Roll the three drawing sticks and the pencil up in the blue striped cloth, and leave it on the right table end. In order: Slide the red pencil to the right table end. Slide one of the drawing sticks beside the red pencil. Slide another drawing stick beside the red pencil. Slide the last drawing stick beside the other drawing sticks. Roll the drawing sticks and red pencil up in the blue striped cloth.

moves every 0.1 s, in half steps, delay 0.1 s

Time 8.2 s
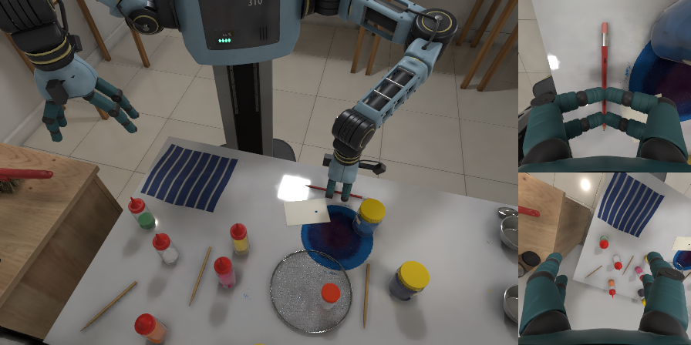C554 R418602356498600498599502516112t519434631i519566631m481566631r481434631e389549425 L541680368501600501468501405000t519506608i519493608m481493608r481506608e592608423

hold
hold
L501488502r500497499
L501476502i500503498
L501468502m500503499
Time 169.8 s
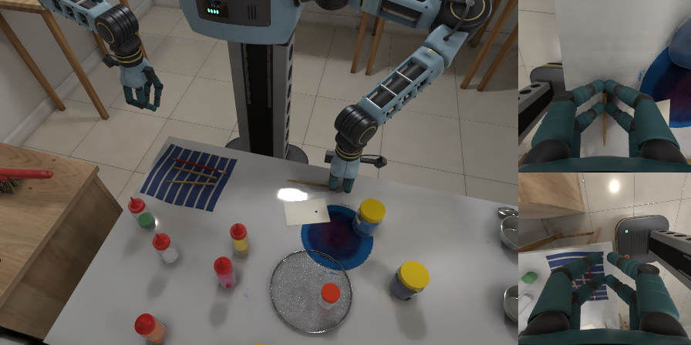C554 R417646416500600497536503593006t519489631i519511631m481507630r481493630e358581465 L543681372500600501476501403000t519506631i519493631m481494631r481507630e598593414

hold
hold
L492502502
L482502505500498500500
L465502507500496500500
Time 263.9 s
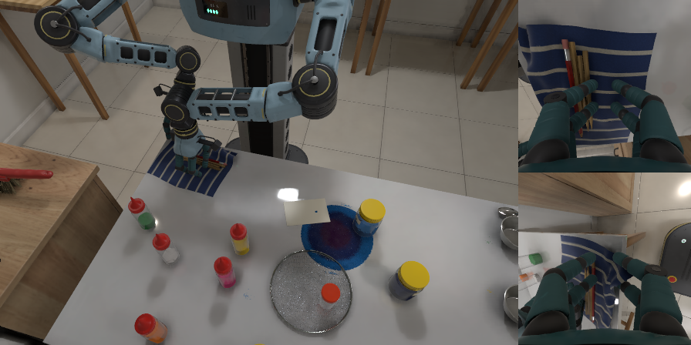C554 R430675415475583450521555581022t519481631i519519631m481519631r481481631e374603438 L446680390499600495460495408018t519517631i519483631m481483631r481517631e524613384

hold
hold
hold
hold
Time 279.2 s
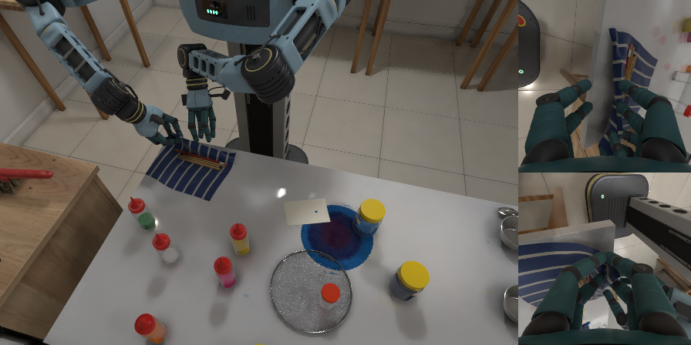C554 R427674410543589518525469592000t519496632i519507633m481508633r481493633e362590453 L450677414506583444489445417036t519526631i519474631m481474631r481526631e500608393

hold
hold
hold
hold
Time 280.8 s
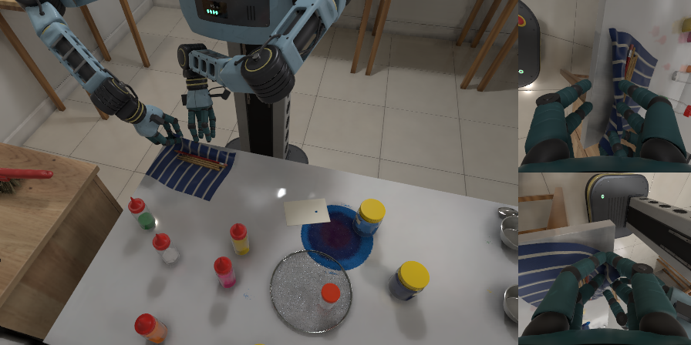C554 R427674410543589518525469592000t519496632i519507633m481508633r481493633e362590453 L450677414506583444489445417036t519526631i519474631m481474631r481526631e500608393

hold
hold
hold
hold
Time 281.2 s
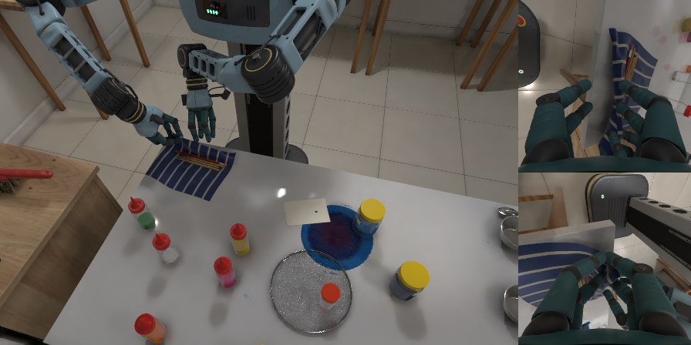C554 R427674410543589518525469592000t519496632i519507633m481508633r481493633e362590453 L450677414506583444489445417036t519526631i519474631m481474631r481526631e500608393

hold
hold
hold
hold
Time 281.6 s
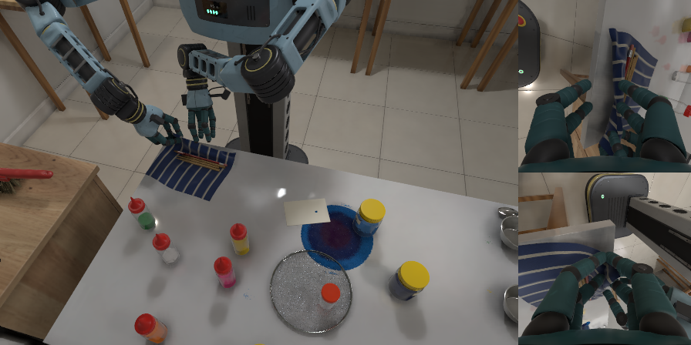C554 R427674410543589518525469592000t519496632i519507633m481508633r481493633e362590453 L450677414506583444489445417036t519526631i519474631m481474631r481526631e500608393

hold
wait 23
L503498496496506502500t500506500i500494500m500494500r500506500
L503498492496512505500
L501498484493522508500
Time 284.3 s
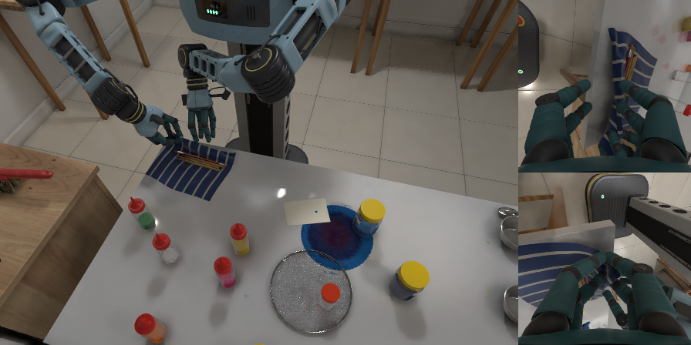C554 R427674410543589518525469592000t519496632i519507633m481508633r481493633e362590453 L450677414504582443488444418040t519529631i519472631m481472631r481528631e500607393

L501498479492530511500
L499498476491534513500
L497498477493534513500i500499500
L495498473493526508500
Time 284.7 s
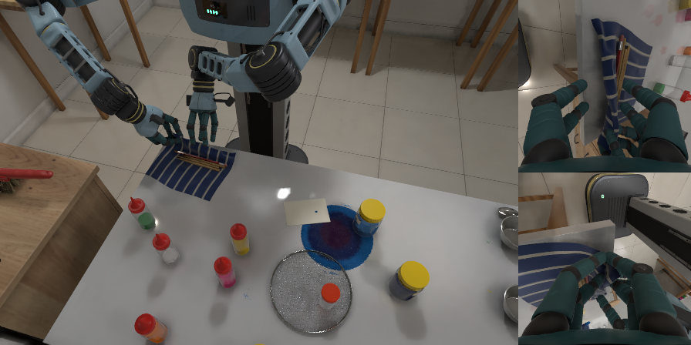C554 R428674410543589518525469592000t519496632i519507633m481508633r481493633e362590453 L449677410487579440478439424047t519532631i519469631m481469631r481531631e503603389

L493498472495518503500
L493500470497510499500
L495500469498508496500
L498500470
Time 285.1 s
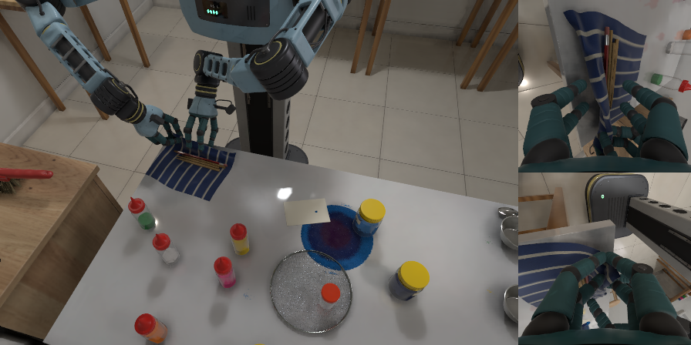C554 R427674410543589518525469592000t519496632i519507633m481508633r481493633e362590453 L448677406482578440472437427048t519532631i519468631m481469631r481531631e505600387

L503498471499504498500
L513498478499502498500
L523496484
L529496487
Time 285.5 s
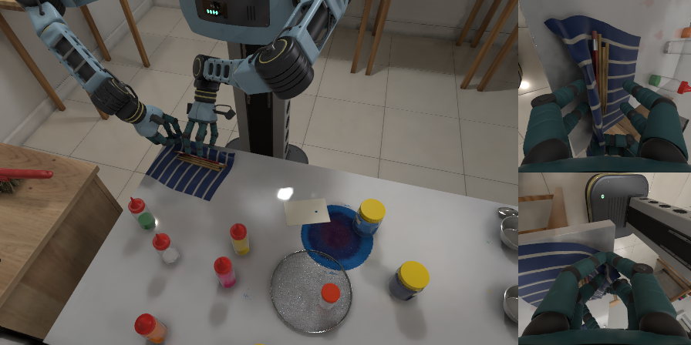C554 R427674410543589518525469592000t519496632i519507633m481508633r481493633e362590453 L449676401482578440469437429048t519532631i519468631m481469631r481531631e508598385

L533496490
L535496489
L535496489
L535496489499502498500
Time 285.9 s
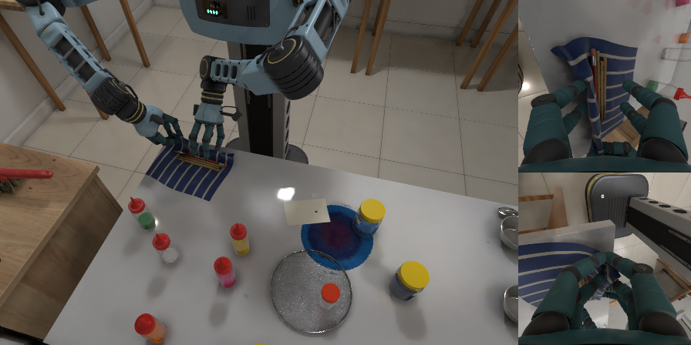C554 R427674410543589518525469592000t519496632i519507633m481508633r481493633e362590453 L453676399482578440469437429048t519532631i519468631m481469631r481531631e512597383

L535496489
L536496491e524484490
L534498492e522484491
L529498492
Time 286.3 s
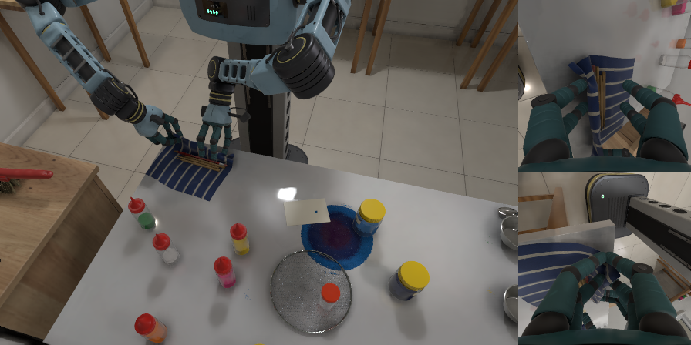C554 R427674410543589518525469592000t519496632i519507633m481508633r481493633e362590453 L459675397482578440468437429048t519532631i519468631m481469631r481531631e516595381

L522498495
L516498496
hold
hold
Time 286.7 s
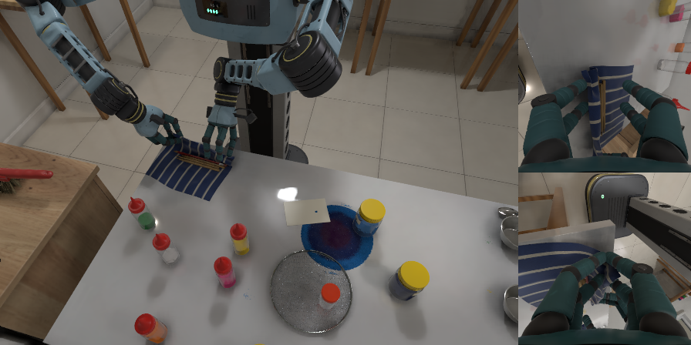C554 R427674410543589518525469592000t519496632i519507633m481508633r481493633e362590453 L462675396482577439468437429048t519532631i519468631m481469631r481531631e519593380

hold
hold
L500502504501502502500
L496506506502504504500
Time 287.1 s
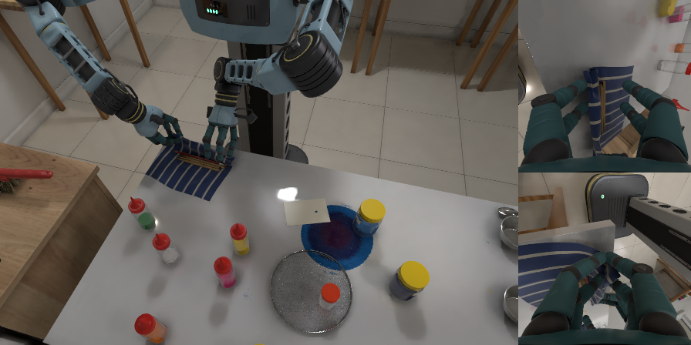C554 R427674410543589518525469592000t519496632i519507633m481508633r481493633e362590453 L462675395482578440468437429048t519532631i519468631m481469631r481531631e519593380

L493508508503506505500
L489508510501506506500
L487506509501506506500
L484504508
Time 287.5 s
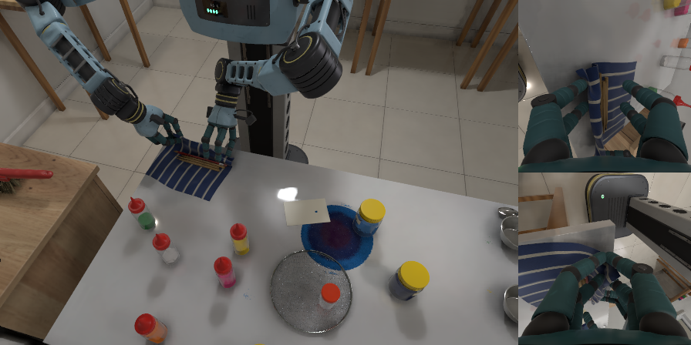C554 R428674410543589518525469592000t519496632i519507633m481508633r481493633e362590453 L461677397478578441468437429048t519532631i519468631m481469631r481531631e519594380

L481502507
L480500506500502500500
L480500506500502500500
L483500506
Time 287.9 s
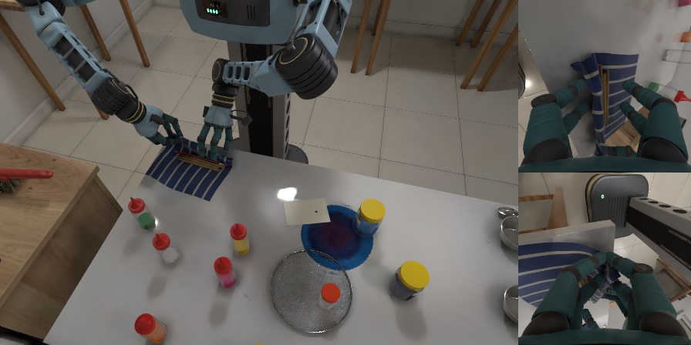C554 R427674410543589518525469592000t519496632i519507633m481508633r481493633e362590453 L457677398476578442467437430048t519532631i519468631m481469631r481531631e517595381

L486500503
L487498497
L488496490
L491494487
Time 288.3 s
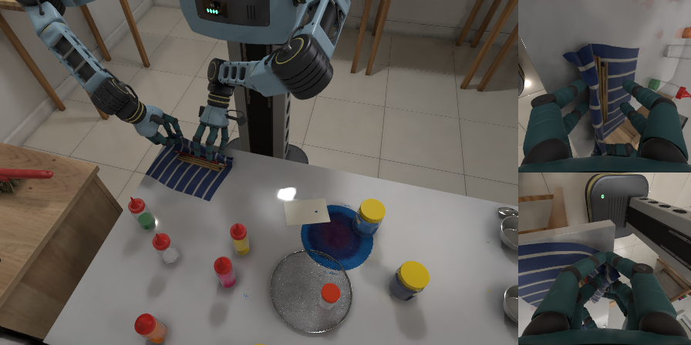C554 R427674410543589518525469592000t519496632i519507633m481508633r481493633e362590453 L455677398476578442467437430048t519532631i519468631m481469631r481531631e516596381

L494490488
L496488488
L498486487
L499488485
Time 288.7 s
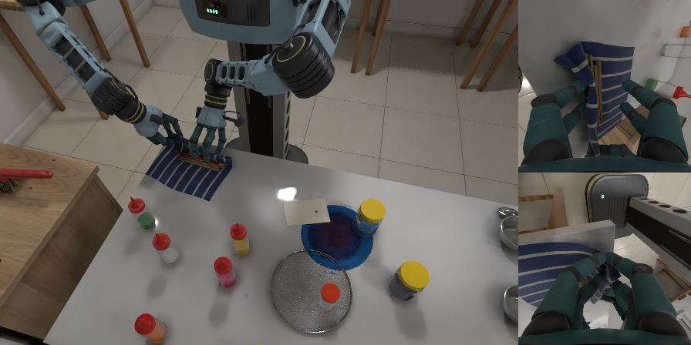C554 R427674410543589518525469592000t519496632i519507633m481508633r481493633e362590453 L453676396476578442467437430048t519532631i519468631m481469631r481531631e516594381

L500490487
L501492488
hold
hold
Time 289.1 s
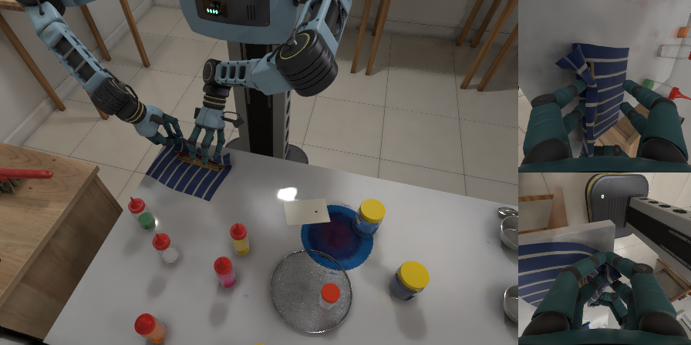C554 R427674410543589518525469592000t519496632i519507633m481508633r481493633e362590453 L453674393476578442467437430048t519532631i519468631m481469631r481531631e517593380

hold
hold
hold
hold
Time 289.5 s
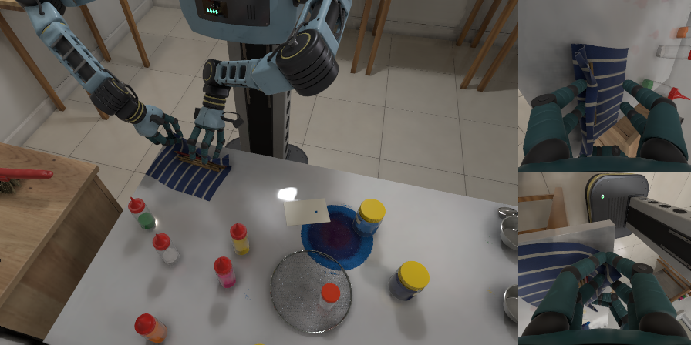C554 R427674410543589518525469592000t519496632i519507633m481508633r481493633e362590453 L453674393476578442467437430048t519532631i519468631m481469631r481531631e518593380

hold
hold
hold
hold
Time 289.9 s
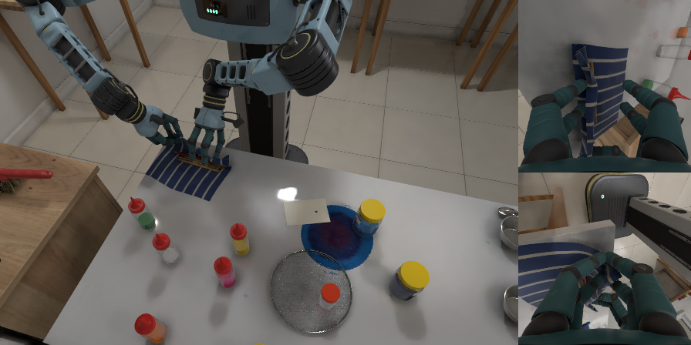C554 R427674410543589518525469592000t519496632i519507633m481508633r481493633e362590453 L453674393476578442467437430048t519532631i519468631m481469631r481531631e518593380

hold
hold
hold
hold
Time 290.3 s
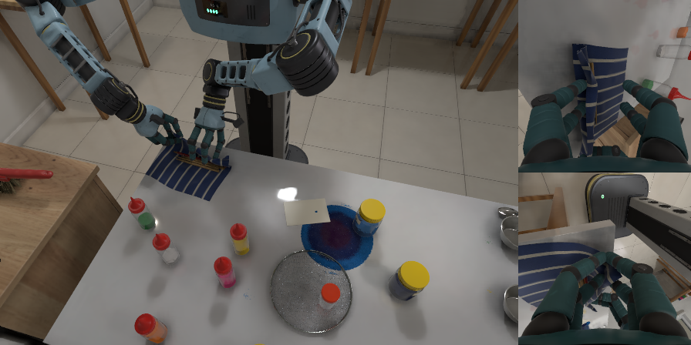C554 R427674410543589518525469592000t519496632i519507633m481508633r481493633e362590453 L453674393476578442467437430048t519532631i519468631m481469631r481531631e518593380

hold
hold
hold
hold
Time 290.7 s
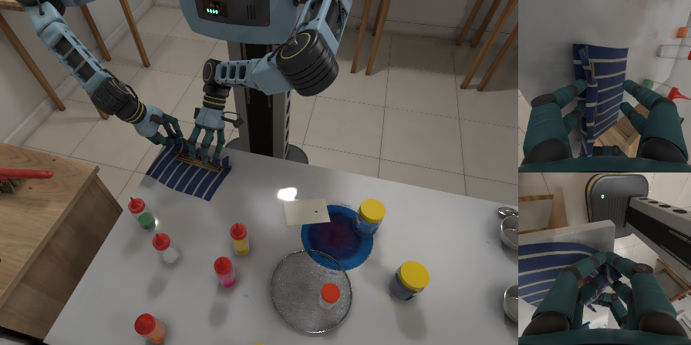C554 R427674410543589518525469592000t519496632i519507633m481508633r481493633e362590453 L453674393476578442467437430048t519532631i519468631m481469631r481531631e518593380

hold
hold
hold
hold
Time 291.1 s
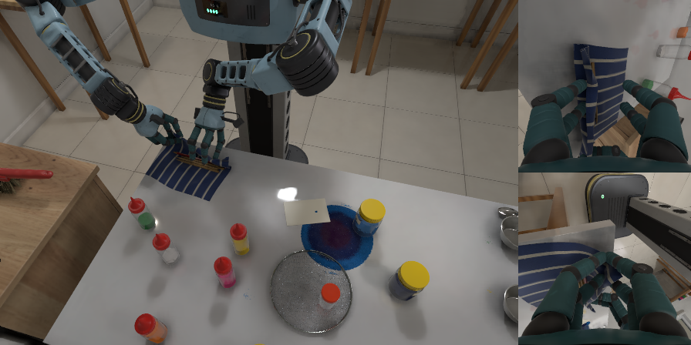C554 R427674410543589518525469592000t519496632i519507633m481508633r481493633e362590453 L453674393476578442467437430048t519532631i519468631m481469631r481531631e518593380

hold
hold
hold
hold
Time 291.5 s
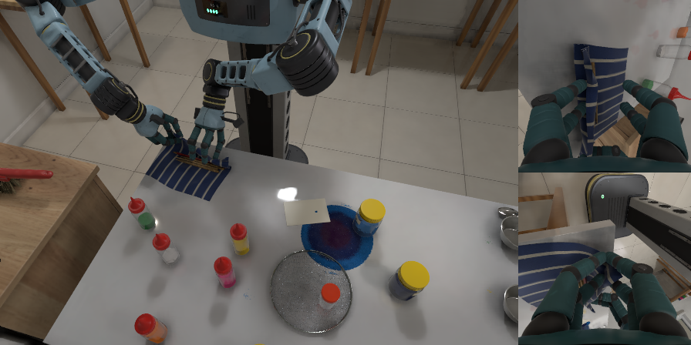C554 R427674410543589518525469592000t519496632i519507633m481508633r481493633e362590453 L453674393476578442467437430048t519532631i519468631m481469631r481531631e518593380

hold
hold
hold
hold
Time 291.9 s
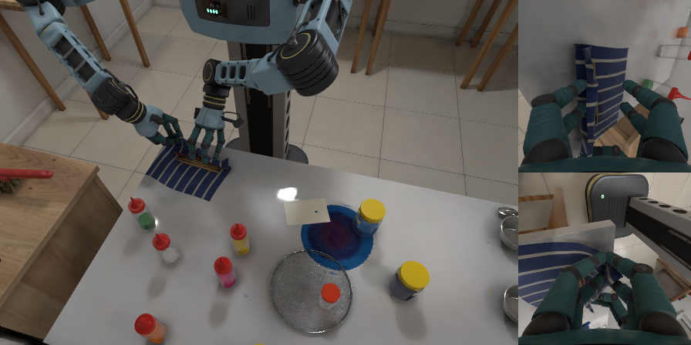C554 R427674410543589518525469592000t519496632i519507633m481508633r481493633e362590453 L453674393476578442467437430048t519532631i519468631m481469631r481531631e518593380

hold
hold
hold
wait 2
L506500499
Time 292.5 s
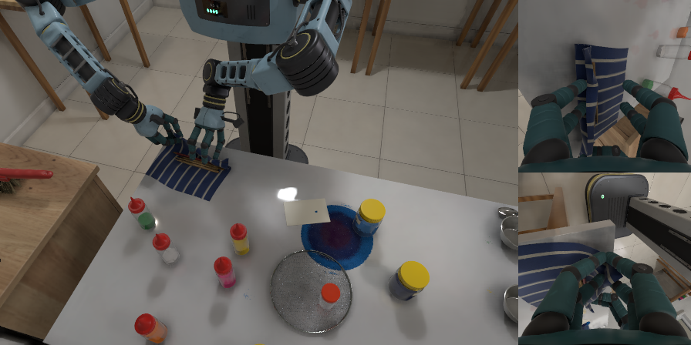C554 R427674410543589518525469592000t519496632i519507633m481508633r481493633e362590453 L453674393476578442467437430048t519532631i519468631m481469631r481531631e518593380

L511500499
L518500495e512492496
L522502495e515490494
L525502492e517488494
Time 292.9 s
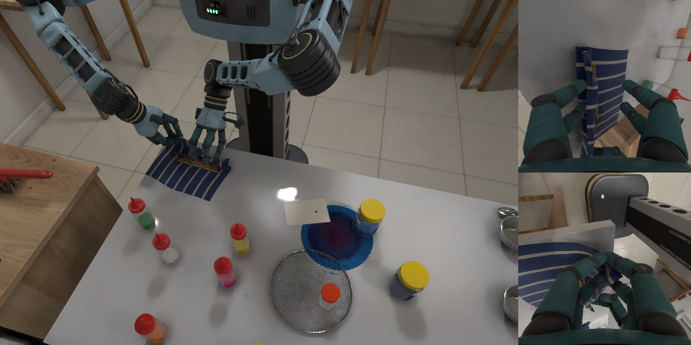C554 R427674410543589518525469592000t519496632i519507633m481508633r481493633e362590453 L454674393476578442467437430048t519532631i519468631m481469631r481531631e519592380

L525500492
L526498489
L526498489
L521498489
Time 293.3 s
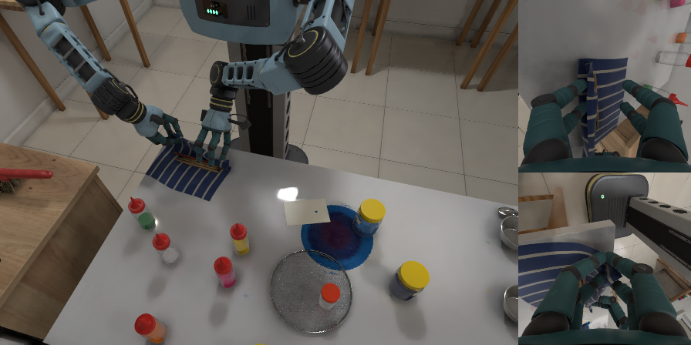C554 R427674410543589518525469592000t519496632i519507633m481508633r481493633e362590453 L458674391476578442467437430048t519532631i519468631m481469631r481531631e522591379

L515498490
hold
L505498497
hold
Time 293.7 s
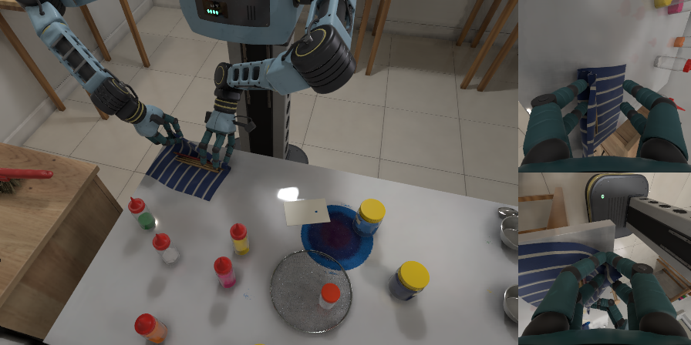C554 R428674410543589518525469592000t519496632i519507633m481508633r481493633e362590453 L460674389476578442467437430048t519532631i519468631m481469631r481531631e525590378

hold
hold
hold
hold
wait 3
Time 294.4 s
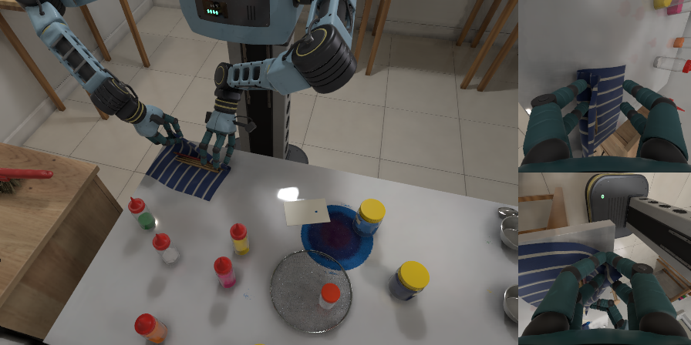C554 R428674410543589518525469592000t519496632i519507633m481508633r481493633e362590453 L461674389476578442467437430048t519532631i519468631m481469631r481531631e525589378

hold
hold
hold
hold
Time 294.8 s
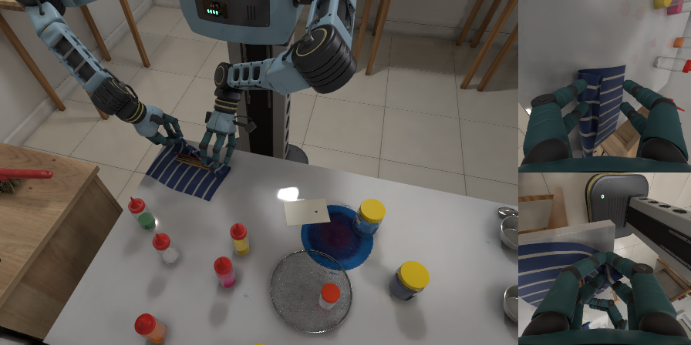C554 R428674410543589518525469592000t519496632i519507633m481508633r481493633e362590453 L461674389476578442467437430048t519532631i519468631m481469631r481531631e525589378

hold
hold
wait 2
R501498497497500504500
R501496493496502509500 L501500497
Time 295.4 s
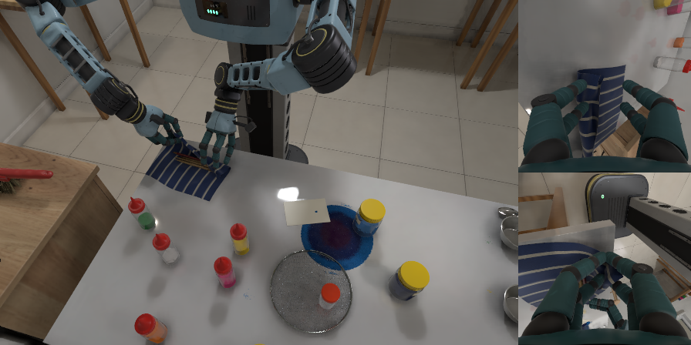C554 R428674410543589518525469592000t519496632i519507633m481508633r481493633e362590453 L461674389476578442467437430048t519532631i519468631m481469631r481531631e525589378

R498496487490502516500 L500500496
R497496481489502522500 L498498492
R496496479486502525500e511476477 L496498493
R496498479486502525500 L496500493
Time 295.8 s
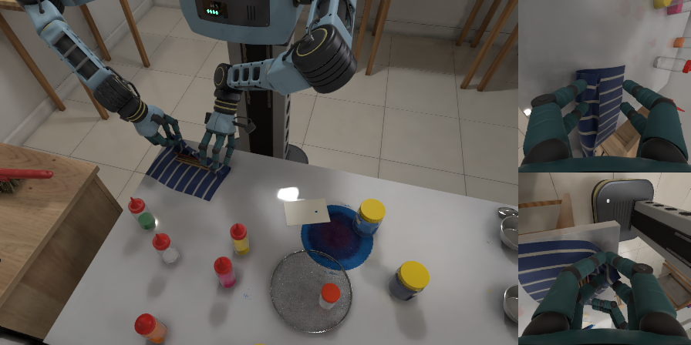C554 R427674408536592514528475593000t519496632i519507633m481508633r481493633e363588451 L460674388476578442467437430048t519532631i519468631m481469631r481531631e525589378

R495500482486504525500 L496500493
R496504484486504525500 L498500492
R496504484484504526500 L498498492
R499506485484504526500 L498498492
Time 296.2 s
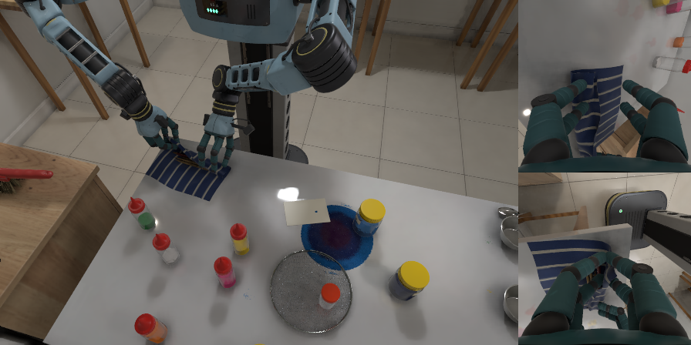C554 R425674404522597506533487594000t519496632i519507633m481508633r481493633e365585447 L459674387476578442467437430048t519532631i519468631m481469631r481531631e525589378

R500506487483506524500 L496498493
R499508489482506523500 L497498495
R498508492485504519500 L499498494
R500506496487502514500
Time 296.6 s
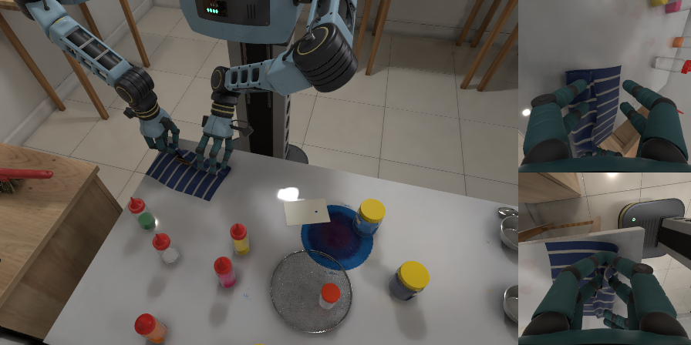C554 R424675402508600497536500593000t519496632i519507633m481508633r481493633e367584443 L459674385476578442467437430048t519532631i519468631m481469631r481531631e525589378

R501504497491502509500 L501498497
hold
hold
hold
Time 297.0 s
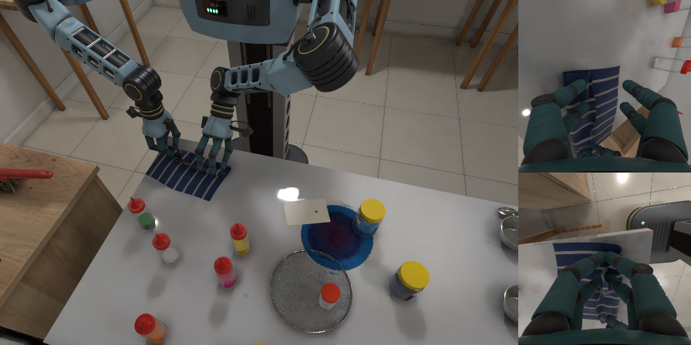C554 R424676401501600491537508592000t519496632i519507633m481508633r481493633e369584441 L458674384476578442467437430048t519532631i519468631m481469631r481531631e525588378

hold
hold
hold
hold
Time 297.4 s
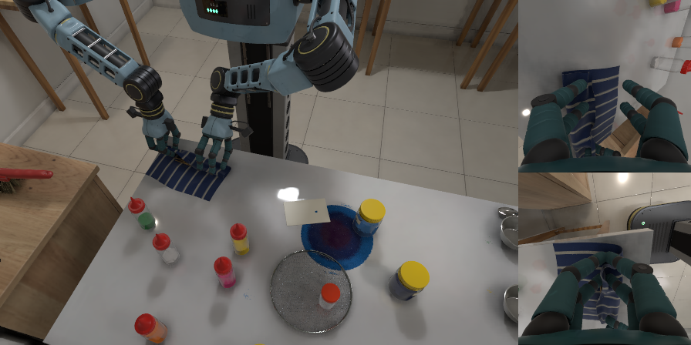C554 R424676401501600491537508592000t519496632i519507633m481508633r481493633e369584441 L458674384476578442467437430048t519532631i519468631m481469631r481531631e525588378

hold
hold
hold
hold
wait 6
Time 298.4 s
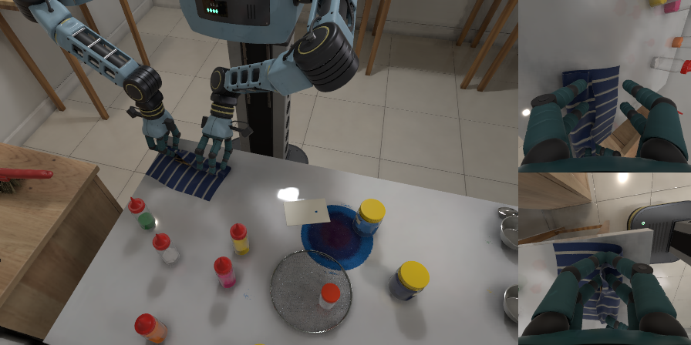C554 R424676401501600491537508592000t519496632i519507633m481508633r481493633e369584441 L458674384476578442467437430048t519532631i519468631m481469631r481531631e525588378

hold
hold
hold
hold
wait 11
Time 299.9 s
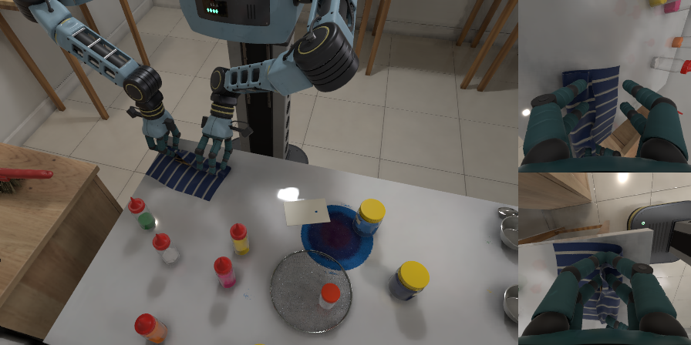C554 R424676401501600491537508592000t519496632i519507633m481508633r481493633e369584441 L458674384476578442467437430048t519532631i519468631m481469631r481531631e525588378

hold
hold
hold
hold
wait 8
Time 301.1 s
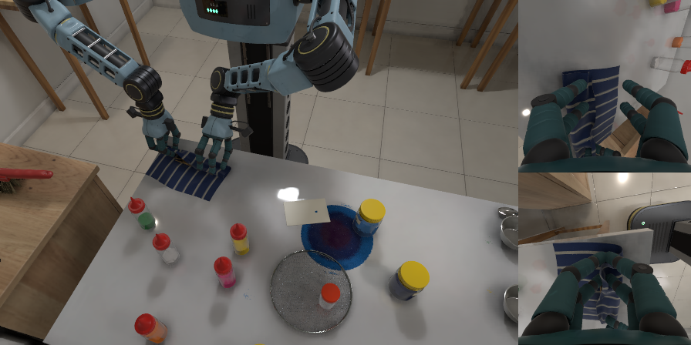C554 R424676401501600491537508592000t519496632i519507633m481508633r481493633e369584441 L458674384476578442467437430048t519532631i519468631m481469631r481531631e525588378

hold
hold
hold
hold
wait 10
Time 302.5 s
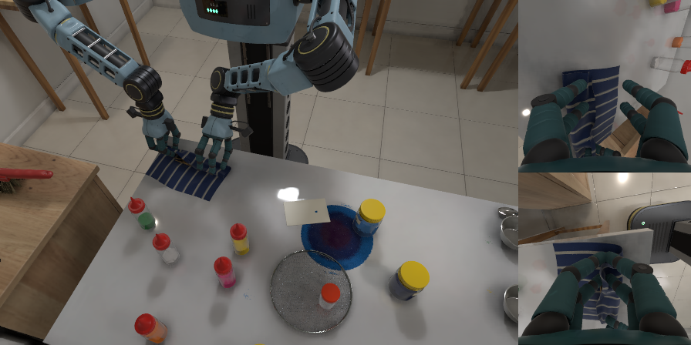C554 R424676401501600491537508592000t519496632i519507633m481508633r481493633e369584441 L458674384476578442467437430048t519532631i519468631m481469631r481531631e525588378

hold
hold
hold
hold
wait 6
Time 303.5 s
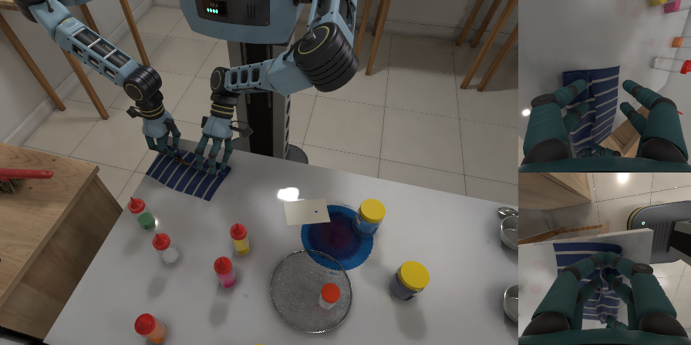C554 R424676401501600491537508592000t519496632i519507633m481508633r481493633e369584441 L458674384476578442467437430048t519532631i519468631m481469631r481531631e525588378

R499498498t500509495i500485493m500485493r500515493
R497500495t500499497i500496496m500496496r500504496
R495500489498500501500t500488499i500509498m500508498r500491498
R492500484497500504500t500487499i500513499m500512499r500487499
R488500481495500507500t500487500m500514499r500485499
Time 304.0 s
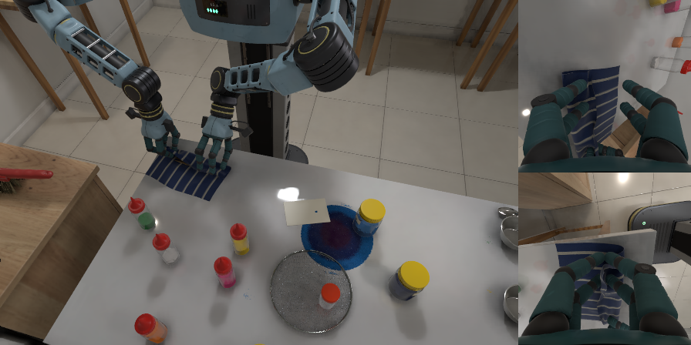C554 R423676399501600490537509592003t519490631i519509631m481510631r481491631e369584441 L458674384476578442467437430048t519532631i519468631m481469631r481531631e525588378

R486500482494500510500i500508500m500508500r500491500e508492489
R485502483494500510500r500496500
R486502482
R486500482496500505500
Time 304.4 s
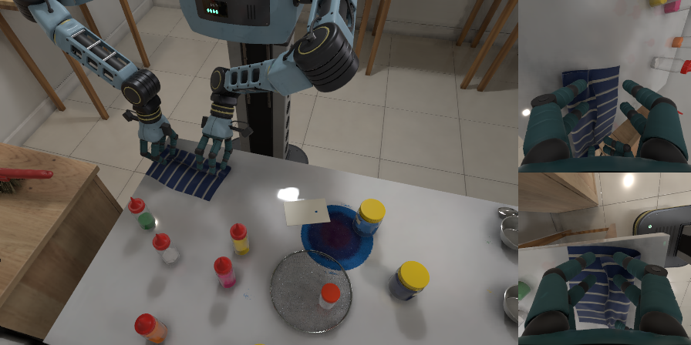C554 R421676396496599488537513592024t519480631i519520631m481520631r481480631e370583440 L458674384476578442467437430048t519532631i519468631m481469631r481531631e525589378

R487500480
R487498480496500502500r500501500
R490496480496500502500
R494496483
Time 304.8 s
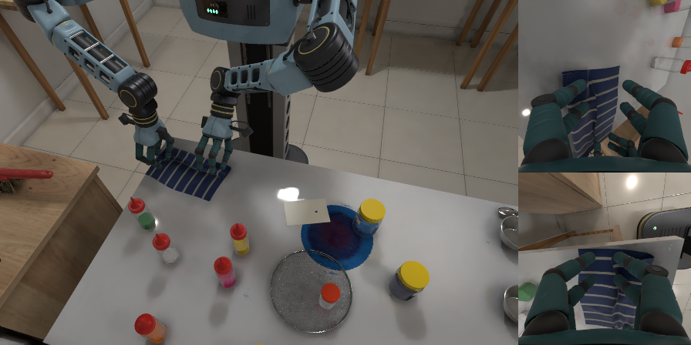C554 R418676393495599486537515592024t519480631i519520631m481520631r481480631e370583439 L458674384476578442467437430048t519532631i519468631m481469631r481531631e526588378

R495496487
hold
hold
hold
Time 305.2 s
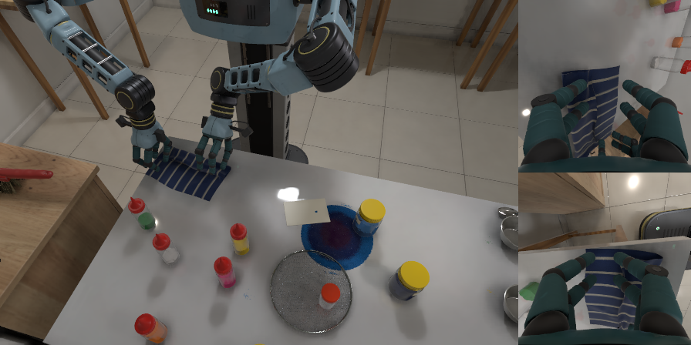C554 R417676390494599485536516592024t519480631i519520631m481520631r481480631e370583439 L458674384476578442467437430048t519532631i519468631m481469631r481531631e526589378

hold
R504498498498508501500t500492500i500508500m500508500r500492500 L504496498506500499500t500501500i500499500m500498500r500502500
R505496493498516501500 L506494495512500496500
R509494487500528500500 L509490487520500494500
R511492483500536500500 L513488482525498492500i500499500
